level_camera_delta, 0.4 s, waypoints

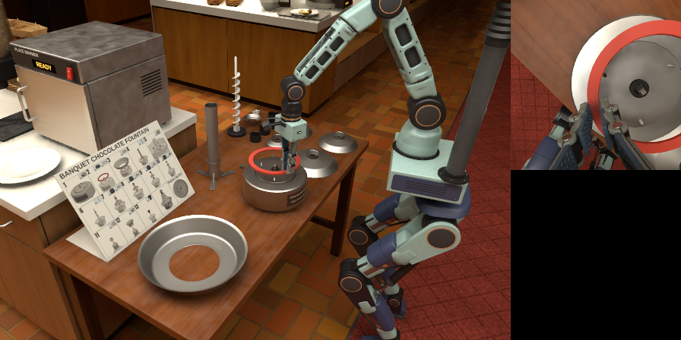R 120 757 1190, 0 100 0, -52 0 85, 13. Base. Camera 923, 1 54 84, 100 -1 0

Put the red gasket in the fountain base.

R504502490500500500494 B500500500
